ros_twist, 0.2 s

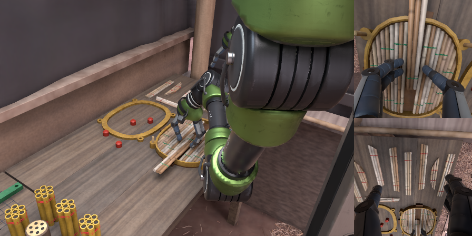R 362 -639 162, 0 0 -100, -100 0 0, 126, tips 0 -75 146, 12 74 147, -12 74 147. L 369 -228 41, 0 5 -100, 100 -9 0, 38, tips 0 28 146, 12 -27 146, -12 -27 146. Base. Camera 52 601 675, 34 -78 -53, -90 -43 5

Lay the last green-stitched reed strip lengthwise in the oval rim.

right_twist: {linear: {x: 0.000, y: 0.000, z: 0.000}, angular: {x: 0.00, y: 0.00, z: 0.00}}
right_gripper: {position: 0.126}
right_thumb: {thumb_x: 0.000, thumb_y: 0.000, thumb_z: 0.000}
right_index: {index_x: 0.000, index_y: 0.000, index_z: 0.000}
right_middle: {middle_x: 0.000, middle_y: 0.000, middle_z: 0.000}
left_twist: {linear: {x: 0.010, y: 0.103, z: -0.008}, angular: {x: 0.12, y: -0.01, z: 0.05}}
left_gripper: {position: 0.038}
left_thumb: {thumb_x: 0.000, thumb_y: 0.000, thumb_z: 0.000}
left_index: {index_x: 0.000, index_y: 0.000, index_z: 0.000}
left_middle: {middle_x: 0.000, middle_y: 0.000, middle_z: 0.000}
cmd_vel: {linear: {x: 0.000, y: 0.000}, angular: {z: 0.00}}
